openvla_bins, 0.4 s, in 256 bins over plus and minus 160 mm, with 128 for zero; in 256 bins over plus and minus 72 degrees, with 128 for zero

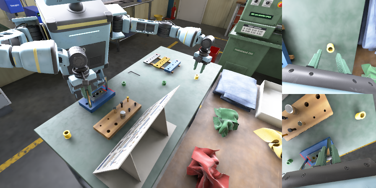R -271 3 757, -4 75 66, -77 40 -50, 15. L 420 -178 1099, -4 74 67, 64 54 -56, 46. Base. Camera 660, 4 -74 -67

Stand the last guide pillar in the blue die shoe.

104 112 153 128 128 128 1 128 128 128 128 128 128 106 128 128 128
